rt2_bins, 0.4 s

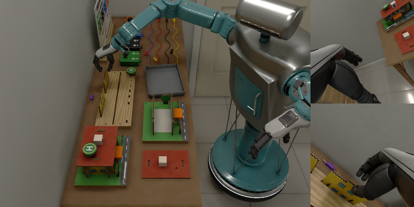R 713 -370 124, 8 -3 -100, 91 -40 9, 22, tips 15 28 124, 22 65 126, 4 66 126. L 412 391 292, 0 0 -100, -100 0 0, 96, tips 15 12 123, 21 -106 124, 4 -106 125. Base. Camera 915 749 981, -27 -66 -70, -92 38 -1

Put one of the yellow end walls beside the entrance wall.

0 128 128 125 128 128 128 195 128 128 128 128 128 128 128 128 128 128 128 128 128 128 128 0 128 128 128 128 128 128 128 128 128 128 128 128
